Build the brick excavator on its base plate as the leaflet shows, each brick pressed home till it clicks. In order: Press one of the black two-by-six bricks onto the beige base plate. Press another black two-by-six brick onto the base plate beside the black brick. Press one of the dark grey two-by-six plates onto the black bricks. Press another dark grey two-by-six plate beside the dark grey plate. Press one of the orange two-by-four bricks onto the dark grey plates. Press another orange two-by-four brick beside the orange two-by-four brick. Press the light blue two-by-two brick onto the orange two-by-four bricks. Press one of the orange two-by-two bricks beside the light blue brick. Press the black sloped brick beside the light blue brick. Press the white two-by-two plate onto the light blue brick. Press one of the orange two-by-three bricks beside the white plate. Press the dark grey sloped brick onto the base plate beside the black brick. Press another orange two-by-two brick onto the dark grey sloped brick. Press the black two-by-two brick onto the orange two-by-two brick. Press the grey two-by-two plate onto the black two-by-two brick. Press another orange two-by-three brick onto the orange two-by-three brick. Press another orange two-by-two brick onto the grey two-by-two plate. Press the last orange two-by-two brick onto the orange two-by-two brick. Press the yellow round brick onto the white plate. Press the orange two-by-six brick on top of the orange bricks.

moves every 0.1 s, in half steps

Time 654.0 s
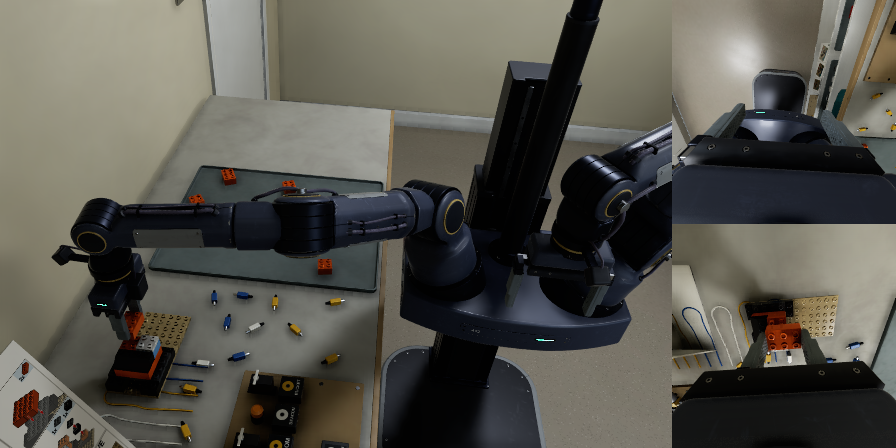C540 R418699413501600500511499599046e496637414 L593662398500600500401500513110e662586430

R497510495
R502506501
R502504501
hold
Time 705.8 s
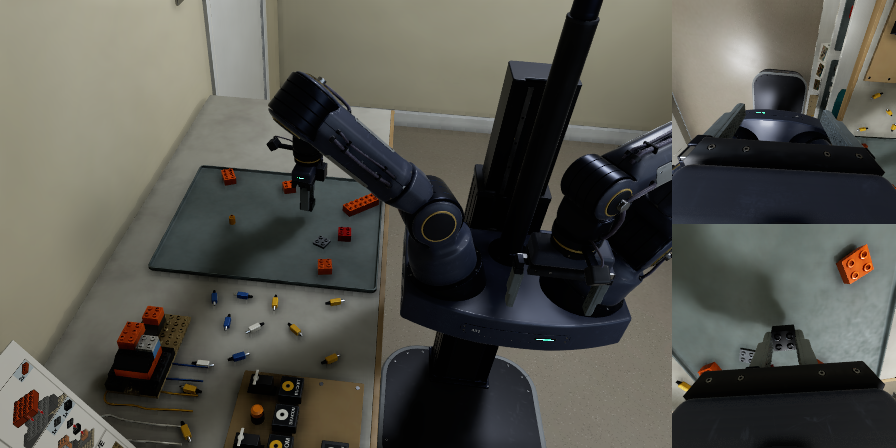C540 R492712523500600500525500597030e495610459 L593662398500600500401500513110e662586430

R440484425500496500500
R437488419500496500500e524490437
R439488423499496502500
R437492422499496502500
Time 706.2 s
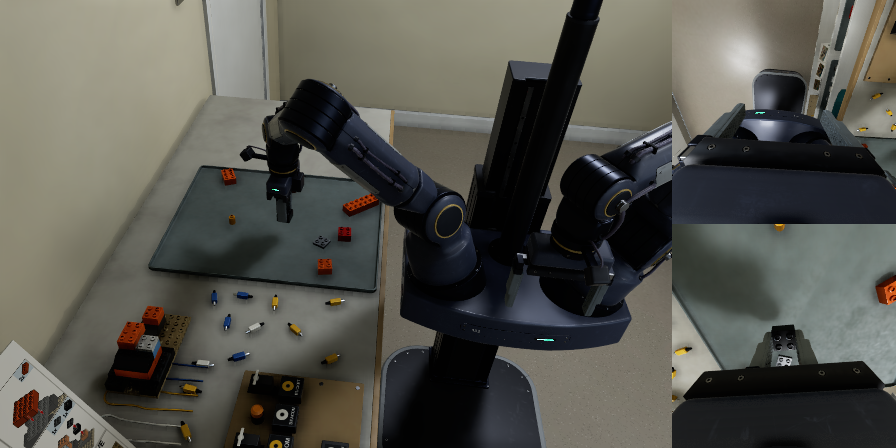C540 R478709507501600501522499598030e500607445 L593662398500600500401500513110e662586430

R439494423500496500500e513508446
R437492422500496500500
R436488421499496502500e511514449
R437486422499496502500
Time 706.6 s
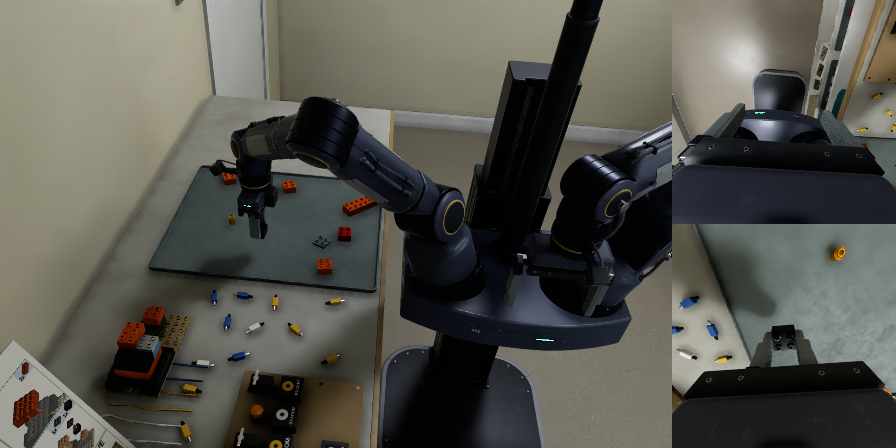C540 R465708490501600501519499598030e503609434 L593662398500600500401500513110e662586430

R434486420499494502500
R434488422
R434488420500496500500e499526463
R438490421500496500500
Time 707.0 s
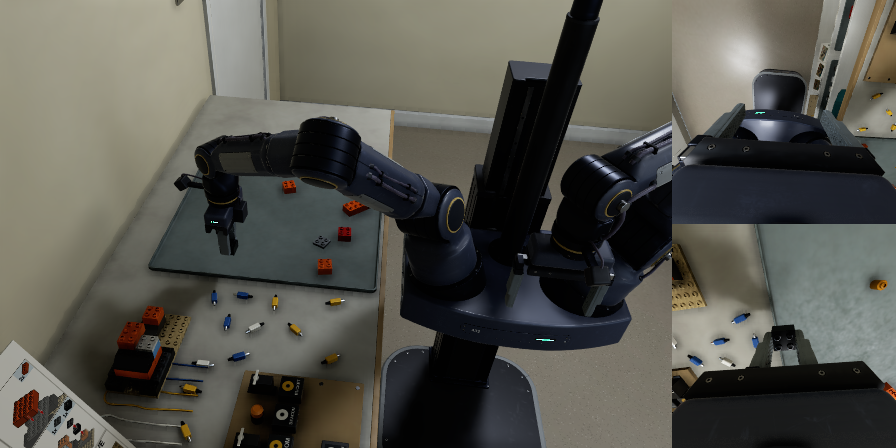C540 R450705473501600501516499599030e504613426 L593662398500600500401500513110e662586430

R438490421499494502500
R437494419e490532474
R434496420499496502500
R436500421
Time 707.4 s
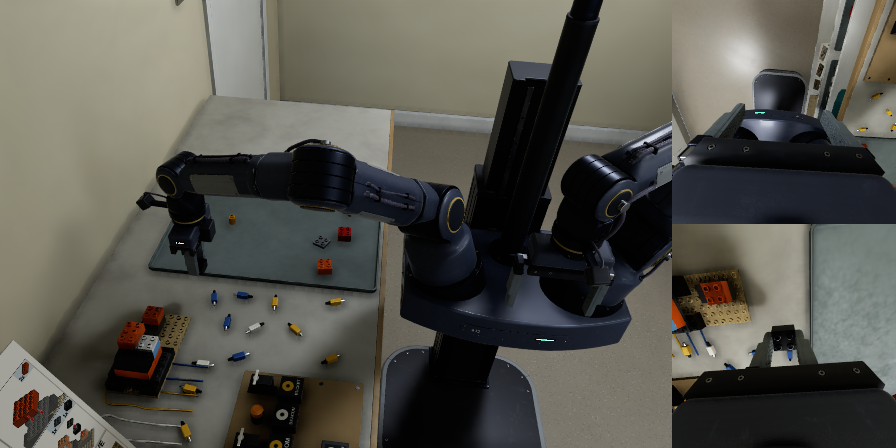C540 R437704455500600501513499599030e502620420 L593662398500600500401500513110e662586430

R440500425
R444502430e476544488
R445504434
R455510447
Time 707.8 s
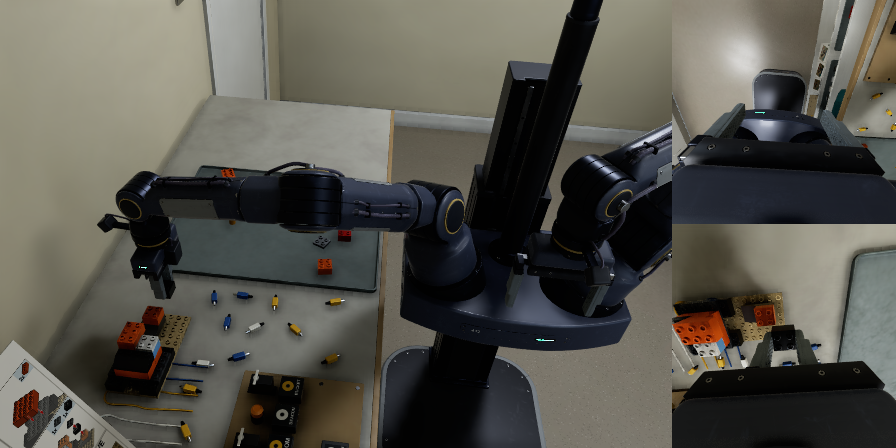C540 R424705440500600501512499599030e497629417 L593662398500600500401500513110e662586430

R468514463
R484514482
R495510496
R502504501
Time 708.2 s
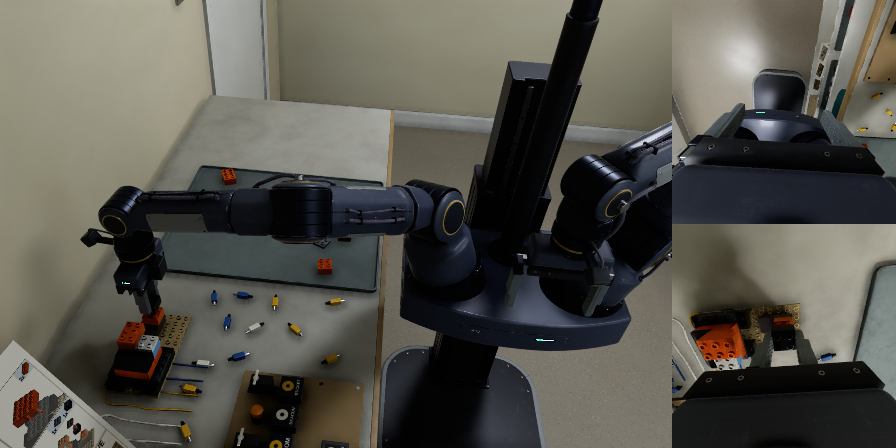C540 R419708434500600501513499599030e495633418 L593662398500600500401500513110e662586430

R502504501500498500500
hold
hold
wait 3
R503496503
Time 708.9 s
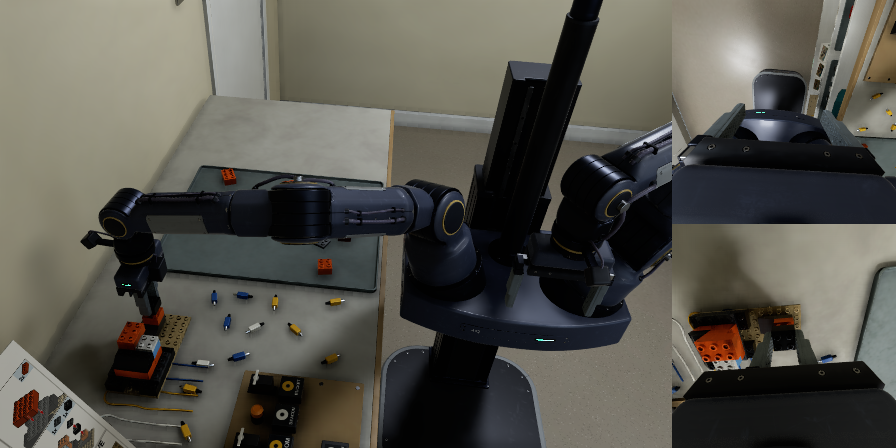C540 R419709434500600501512499599030e494634418 L593662398500600500401500513110e662586430

hold
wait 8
R500500503
R500504503
R500504503
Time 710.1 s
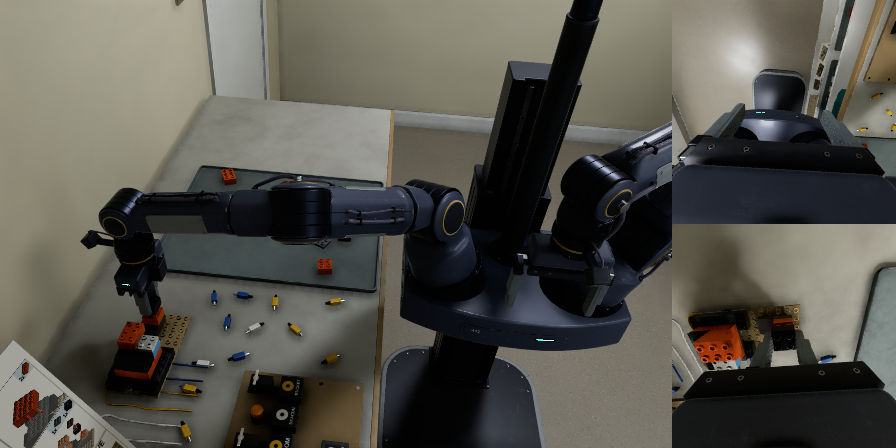C540 R419709435500600501512499599030e494634418 L593662398500600500401500513110e662586430

R502504501
R502504501
R503504503
R503502503
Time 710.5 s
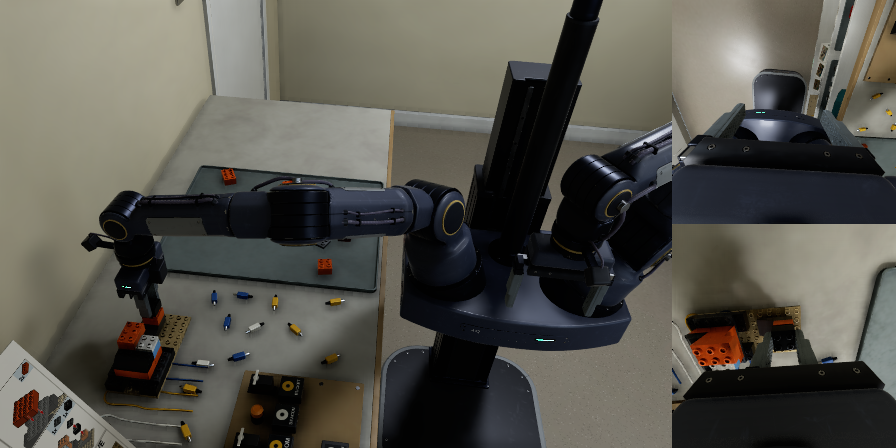C540 R419711435500600501512499599030e494635418 L593662398500600500401500513110e662586430

hold
hold
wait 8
R503500500
R503502500
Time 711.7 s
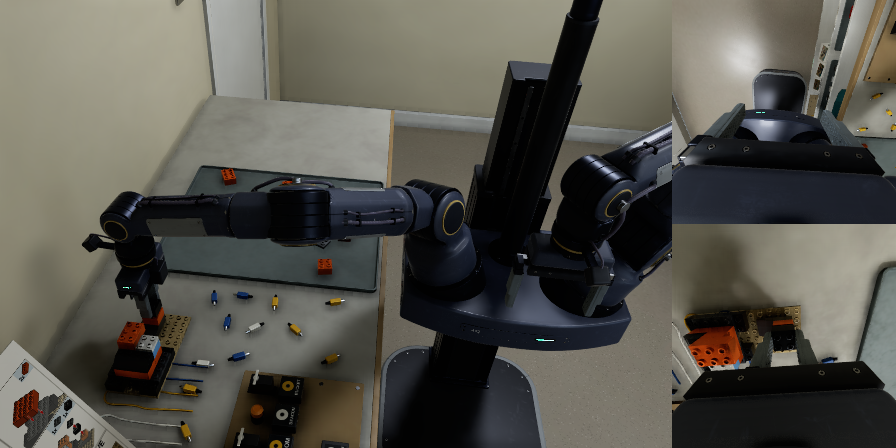C540 R419711435500600501512499599030e494635418 L593662398500600500401500513110e662586430

hold
R503500503
hold
R503502503500502500500
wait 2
R502504501
R502508501
R502512501
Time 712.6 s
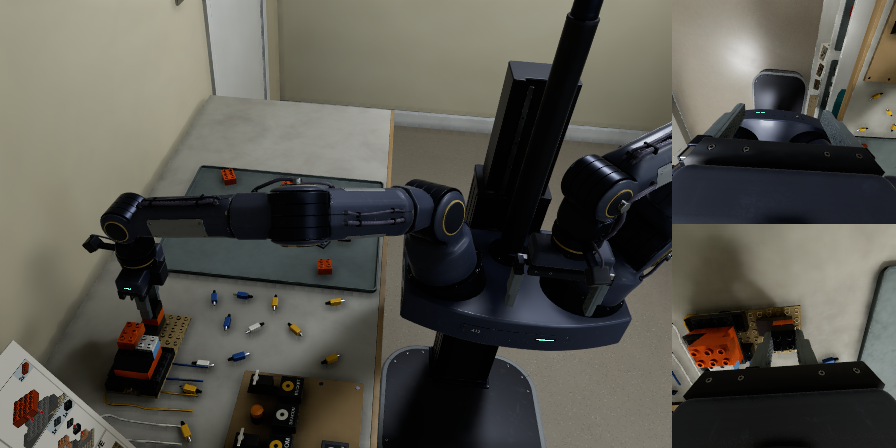C540 R419712435500600501512499599030e494635417 L593662398500600500401500513110e662586430

R502514501
hold
R503512503
R503514503
hold
R502516501
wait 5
R503514503
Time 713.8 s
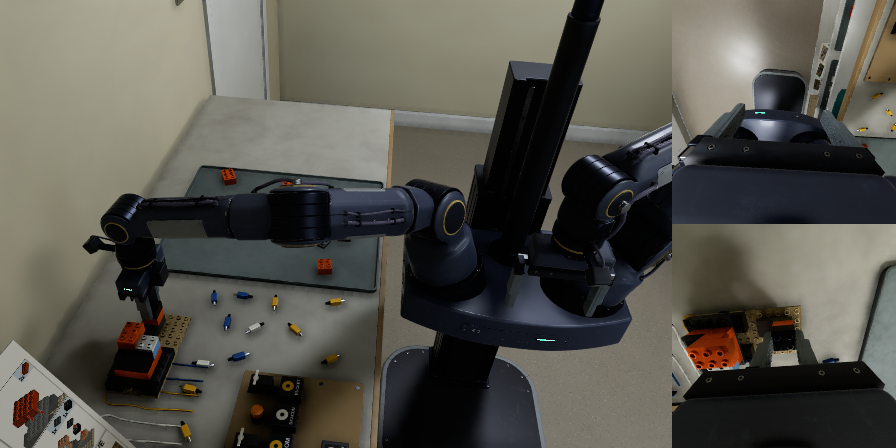C540 R419712435500600501512499599030e493635418 L593662398500600500401500513110e662586430

R503508503
R502504501
R502500501
hold
R503498503
hold
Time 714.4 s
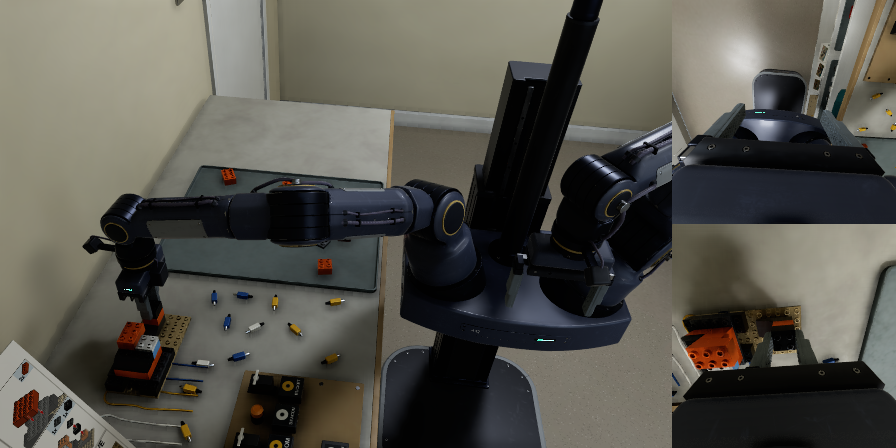C540 R419712435500600501512499599030e494635418 L593662398500600500401500513110e662586430

hold
hold
R502498501
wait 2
R502498501500500500515
R502498501500500500511
hold
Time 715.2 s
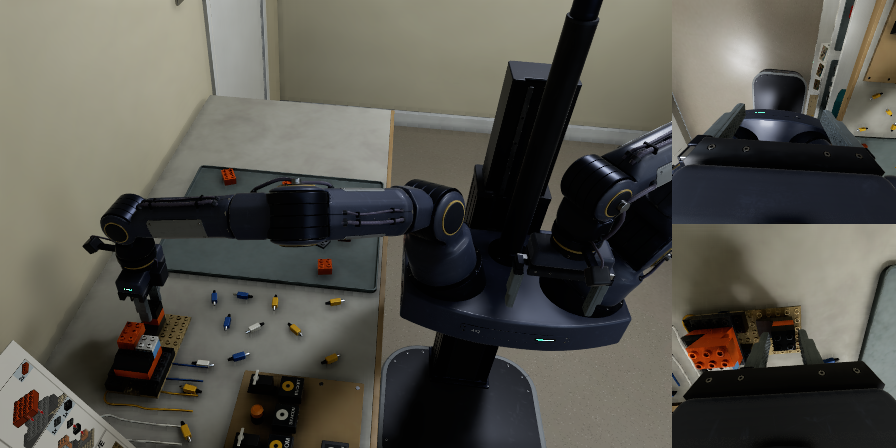C540 R419712435501600501512499599040e494635418 L593662398500600500401500513110e662586430

hold
hold
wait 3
R502490501
R502480501
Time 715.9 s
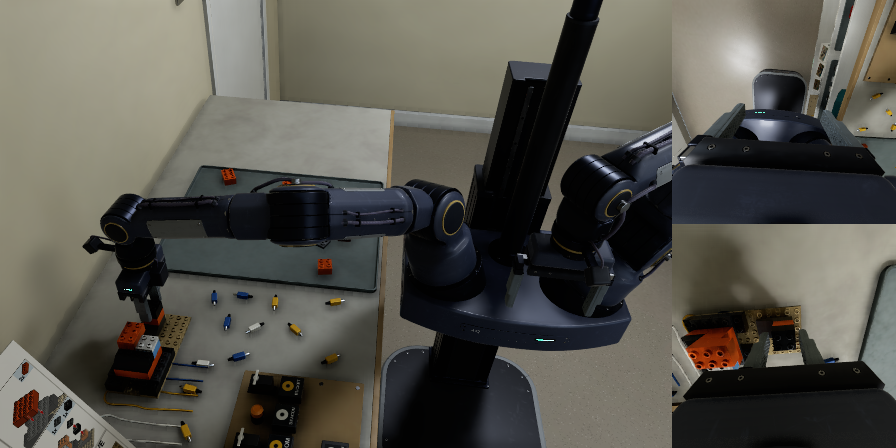C540 R419712435501600501512499599041e494635418 L593662398500600500401500513110e662586430

R503464503
R509454508
R532462524
R557478544
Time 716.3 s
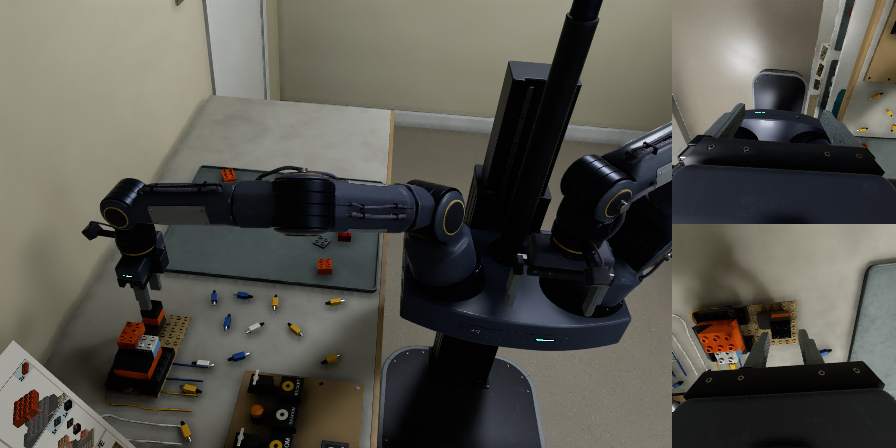C540 R420705436500600501512499599041e497629418 L593662398500600500401500513110e662586430

R576494562e538452495
R582504570500502500500
R585508573500508500500
R583508569500512500500
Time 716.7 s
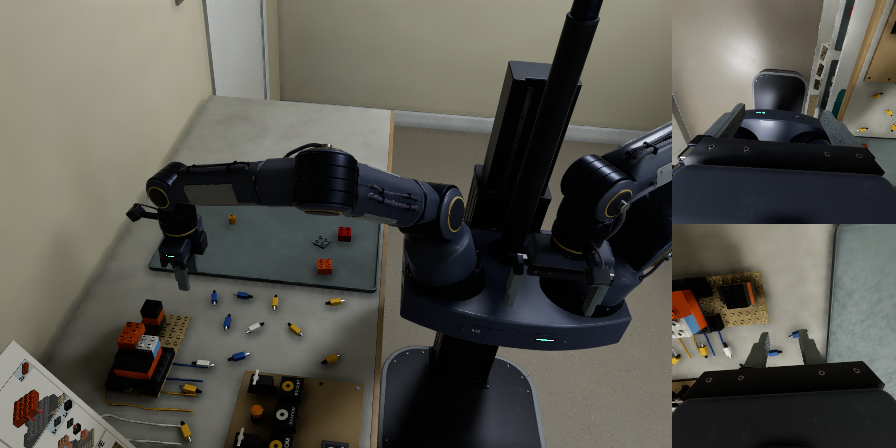C540 R438705450500600500515500599041e505618419 L593662398500600500401500513110e662586430

R586508569500514500500e528466510
R589508568500514500500
R587506567501516498500
R585506567501516498500e517472520
